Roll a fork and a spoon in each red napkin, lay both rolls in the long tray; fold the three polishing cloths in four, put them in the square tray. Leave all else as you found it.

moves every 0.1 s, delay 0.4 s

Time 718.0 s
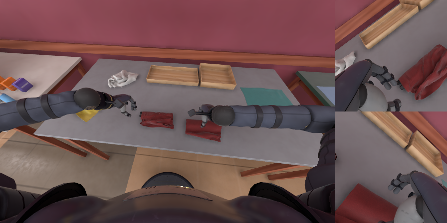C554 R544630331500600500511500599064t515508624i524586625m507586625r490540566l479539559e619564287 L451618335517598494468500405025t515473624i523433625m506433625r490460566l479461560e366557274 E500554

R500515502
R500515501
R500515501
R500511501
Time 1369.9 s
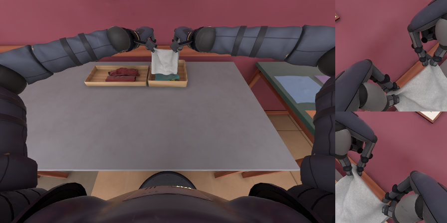C554 R508567395480583552468444577000t517537625i525550626m506549625r490543556l478542551e593530307 L480567396524583551468556424001t514464626i524450626m505448626r490457556l478458551e395544307 E500554

R503500520503500500500e492504505 L502499520503499500500
R503500520503500500500e492505505 L502500520503500500500
R502500520503500500500e491505505 L502501520503500500500
R502500520503500500500 L502501520503500500500
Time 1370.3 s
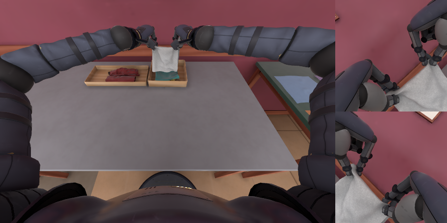C554 R508567402480582554467442575000t517537625i525550626m506549625r490543556l478542551e590532309 L481567402523581553468558425001t514464626i524450626m505448626r490457556l478458551e398544309 E500554

R502500520503499500500 L502500520503499500500
R503500520503499500500 L502500520503499500500
R503500520503500500500 L502500520503500500500
R502501520503500500500 L502501520503500500500
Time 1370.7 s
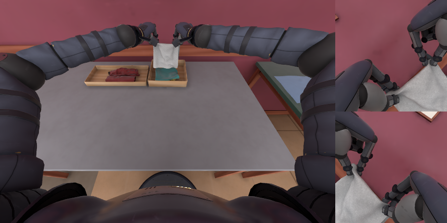C554 R509567411480579558467439572000t517537625i525550626m506549625r490543556l478542551e586533312 L482567412523579557469561427001t514464626i524450626m505448626r490457556l478458551e404544312 E500554

R501502520 L501502520
R502502521502500501500 L501503520502500499500
R502502521 L501502520
R502504520502500500500 L501503520502500500500
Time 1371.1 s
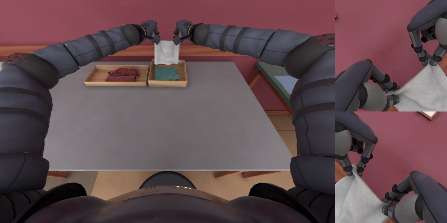C554 R510567420480577561466436569000t517537625i525550626m506549625r490543556l478542551e581536314 L483567421522577560469564430001t514464626i524450626m505448626r490457556l478458551e411546315 E500554

R501503520 L501502520
R501504520502501500500 L501505519502500500500
R501502519502501500500 L501504519
R501508515502500500500 L501508514502499500500
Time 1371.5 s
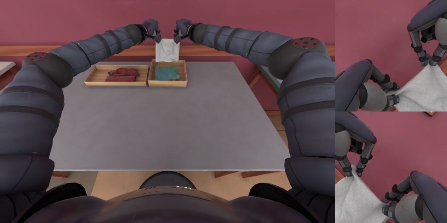C554 R511568430479575562467434568000t517537625i525550626m506549625r490543556l478542551e573539317 L484568430523575562470566431001t514464626i524450626m505448626r490457556l478458551e419547318 E500554

R501512509 L500510508
R501518501 L500519501500500500500
R500518497 L500518497
R501518493 L500518492499500500500
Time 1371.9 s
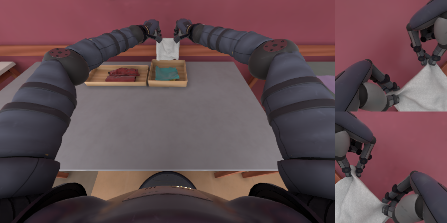C554 R512570438479574564467433566000t517537625i525550626m506549625r490543556l478542551e561540319 L485571439523574563469567433001t514464626i524450626m505448626r490457556l478458551e432545320 E500554

R500517489499500500500 L499516489
R501515488498500500500 L499515488499500500500
R500515488 L499515488498500500500
R500512490499500500500 L500512490
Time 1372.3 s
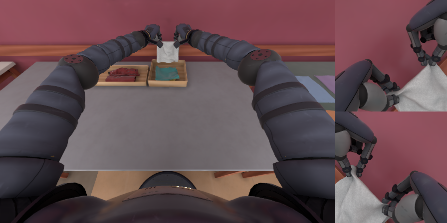C554 R512577440479573565467432565000t517537625i525550626m506549625r490543556l478542551e560548320 L485577440523573565469568434001t514464626i524450626m505448626r490457556l478458551e434552321 E500554

R501509493 L500509493
R500505496
L500501498
hold
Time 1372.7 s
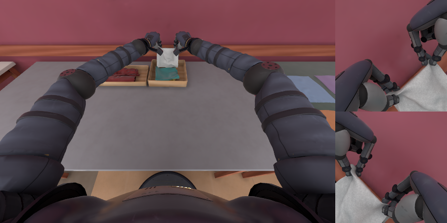C554 R512584435479574564467433567000t517537625i525550626m506549625r490543556l478542551e569556319 L485584435522574563470567432001t514464626i524450626m505448626r490457556l478458551e426561320 E500554

hold
hold
hold
R500503497499500500500 L500503497499500500500
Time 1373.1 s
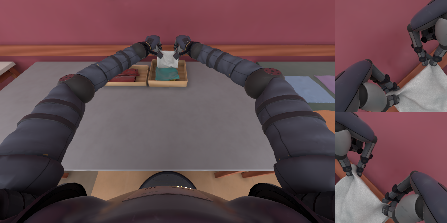C554 R512587433479575563467434567000t517537625i525550626m506549625r490543556l478542551e571559318 L485587433522575563470566432001t514464626i524450626m505448626r490457556l478458551e424564319 E500554

R500507493 L500507493
R501510490499500500500e511504496 L499510490499500500500
R500512489498500500500e510503497 L499512489498500500500
R500512488498500500500e510507497 L500513488
R500513487498500500500e511511495 L500514487498500500500
R501513488498500500500 L500512487
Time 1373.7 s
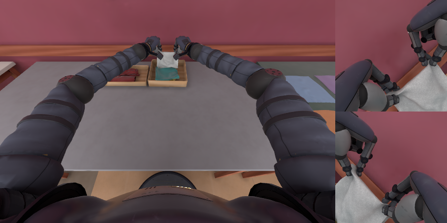C554 R512588432479575563467434568000t517537625i525550626m506549625r490543556l478542551e572560318 L485588432522575562470566431001t514464626i524450626m505448626r490457556l478458551e423565318 E500554

R501513488498500500500 L500512487498500500500
R501513487498500500500 L500513487498500500500
R500512487498499500500 L500512487498501500500
R500512487498500500500 L499512487497501500500
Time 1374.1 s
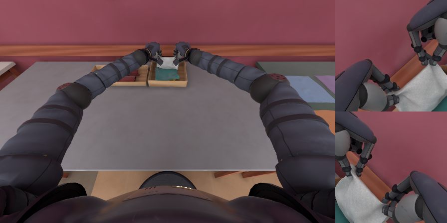C554 R512594426479577561467436570000t517537625i525550626m506549625r490543556l478542551e577563316 L485594427522577560470564429001t514464626i524450626m505448626r490457556l478458551e419571316 E500554

R500511486498500500500 L500511487497500499500e491503496
R500511486498500499500 L500512486
R501511486497500500500 L500511485498500500500
R500511486497500500500 L500510485497500500500
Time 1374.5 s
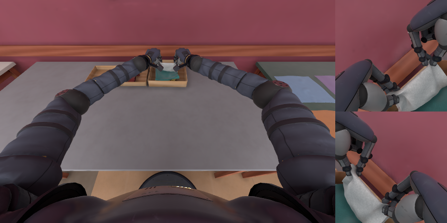C554 R512600421479579558467438571000t517537625i525550626m506549625r490543556l478542551e581567314 L485600421522578558469562428001t514464626i524450626m505448626r490457556l478458551e415575313 E500554

R500510485497500500500 L500509486496500500500
R500508485496500500500 L500509485496501500500
R500508486495499500500 L500508485496501500500
R500506489495499500500e506492499 L499506488495500500500
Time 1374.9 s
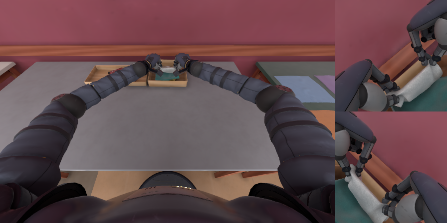C554 R512605414479581555467441574000t517537625i525550626m506549625r490543556l478542551e585570312 L485605414522580555470560425001t514464626i524450626m505448626r490457556l478458551e411578311 E500554

R501503492496500500500e504492500 L500503492496500500500
Re502495500
hold
R500500500
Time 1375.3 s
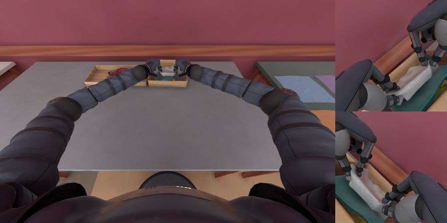C554 R512609408479584551467445577000t517537625i525550626m506549625r490543556l478542551e588571310 L485609408523583550470555422001t514464626i524450626m505448626r490457556l478458551e408580309 E500554

hold
hold
hold
hold
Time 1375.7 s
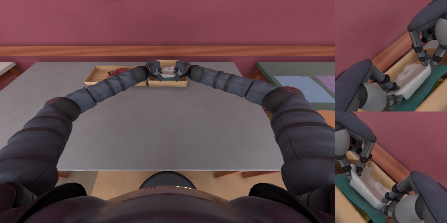C554 R512610406479585548467448579000t517537625i525550626m506549625r490543556l478542551e589569310 L485610406523585547470552420001t514465626i524450626m505448626r490457556l478458551e407579309 E500554

R500499500m500493496 L500499500499500500500
R500499501499500500500t500512495i498496498m500499498r500499502l500499501 Lt502484494i498504498m501504496r500501502l500501501
R500499501t499499498i500510501m500510500r500499503l500499503 L500498500t502499498i500490502m501493499r500501504l501502505
Rt498490499i499516500m500517500r500498508l501498506 L500499500499500500500t501509499i500483501m501486499r500503507
R500498500t498487500i500518500m500517501r500499505 L500499501t501511499i501482500m500485500r500502507l501501506
R500498501499500500500t499490501i499510499 Lt500510500i500488499m500490500
Ri500503500m500503501r500500502l500500502 Lt500504500i500495498m500497500l500501502
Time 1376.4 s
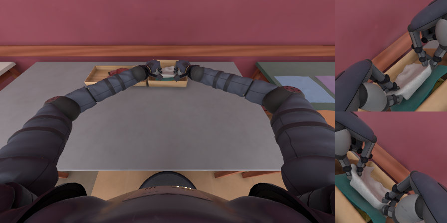C554 R512610406479586547467448579000t517537625i525551626m507550625r490543556l478542551e589569310 L485610406523585547470552420001t514464626i524450626m505448626r490457556l478459551e407578309 E500554

Lr500500502l500500501
Ri500499500r500500502l500500502 Lr500500501l500500501
Rr500500502
R500499499 L500499499499500500500
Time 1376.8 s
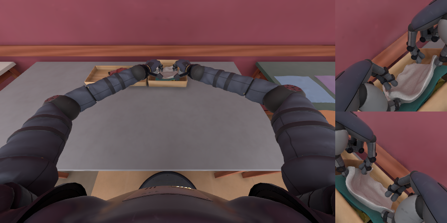C554 R512610406479586546467449580027t515526624i524569626m507568625r490541563l479539557e589568311 L485610406522586546470551419026t515474624i524433626m506432625r490460565l479461558e407578310 E500554

R500496496498500500500t500501500r500499501 L500495497497500500500
R500491494496500500500 L500491494496500500500
R501486492494500500500 L499486492495500500500
R502483492493500499500 L497482492493500500500
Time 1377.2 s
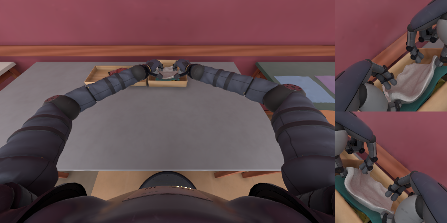C554 R512610406479586546467449580028t515525624i524568626m507568626r490541565l478539559e589568311 L485610406523586546470551419028t515475624i524432625m506432625r490460566l479461559e407578310 E500554

R503480494493500500500 L496480494493500500500
R505480496493500500500 L496480496493500500500
R506480497494500499500e502473500 L495480497493500501500e497479503
R506480498494500499500 L494480498494500501500e497477503
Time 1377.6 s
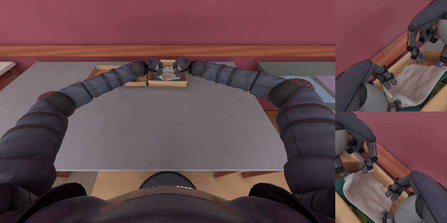C554 R512605403479589540467455583027t515526624i524568625m507568626r490540566l478539559e590563311 L484605403523589540470545416028t515475624i524432625m506432625r490460566l479461559e406574310 E500554

R507480499493500499500 L492480499494500502500e498479502
R508481500494500498500 L491481500494500503500
R509481500494500497500 L492481500494499503500
R509482500494501497500 L492482500494499503500
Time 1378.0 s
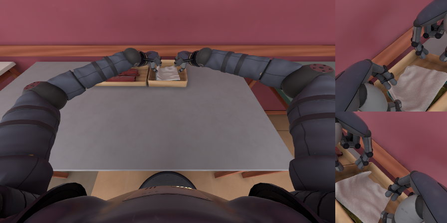C554 R514596401480593531467463587027t515526624i524568625m507568626r490540566l478539559e591551311 L482596401522593530470536412028t515475624i524432625m506432625r490460566l479461559e404565311 E500554

R509481501494501498500 L491481500494500503500
R509482500494500498500 L490482500494499503500
R507486500495500498500 L493486500495499502500
R504491500497500499500 L496491500497500501500
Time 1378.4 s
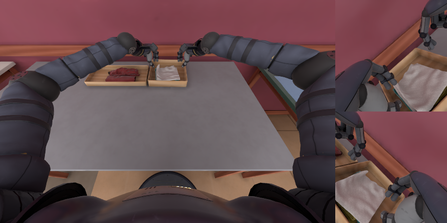C554 R518588401483596522466473590027t515526624i524568625m507568626r490540566l478539559e591543311 L478588401518596522469527409028t515475624i524432625m506432625r490460566l479461559e404557312 E500554

R502496500 L498495501
hold
hold
hold
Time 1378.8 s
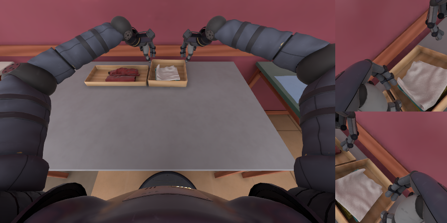C554 R522581401486598514466481592027t515526624i524568625m507568626r490540566l478539559e590539311 L475581400514598514469518407028t515475624i524432625m506432625r490460566l479461559e405551313 E500554

R504499497500501499500t500492500i500508500m500508500 L503504504502500500500t500492500i500507500m500508500
R508499493501501499500t500483500i500517500m500517500 L506509508504499500500t500488500i500510500m500511500
R511499490501501500500t500478500i500521500m500521500e514494491 L508512511506499500500i500510500m500507500
R514498488501501500500 L510513514508499499500t500496500i500504500m500505500
R514497487501502499500t500492500 L510515516509499499500i500499500m500501500
